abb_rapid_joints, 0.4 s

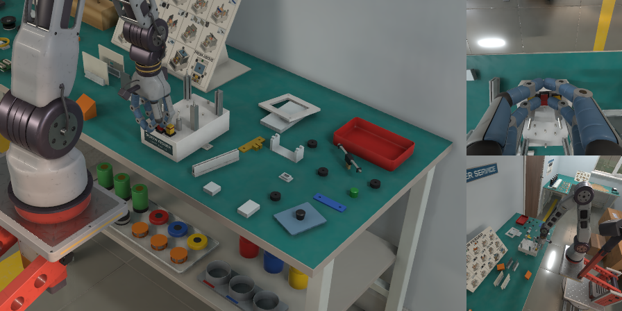R joints -6 16 143 1 19 -84, 634 34 96, 4 1 -100, 1 100 1, 0, tips 18 -7 144, 18 6 144, -18 12 146, -18 -13 146. Torso joints 355. Base. Camera -389 -1053 1100, 62 51 -59, 64 -76 2
MoveAbsJ [-5.7,15.5,143.2,0.5,19.1,-84.1], vmax, fine, tool0;
g_MoveTo 0.0;
Set_thumb [18.4,-7.1,144.4];
Set_index [18.4,5.9,143.6];
Set_middle [-18.4,12.1,146.1];
Set_ring [-18.4,-13.2,146.1];
Set_torso [355.0];
Set_base [0.0,0.0,0.0];

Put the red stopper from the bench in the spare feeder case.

MoveAbsJ [-5.7,15.8,143.3,0.6,18.7,-84.2], vmax, fine, tool0;
Set_thumb [18.4,-5.4,143.5];
Set_index [18.4,1.8,142.0];
Set_middle [-18.4,1.3,142.1];
Set_ring [-18.4,-1.6,142.1];
Set_base [0.0,0.2,0.0];
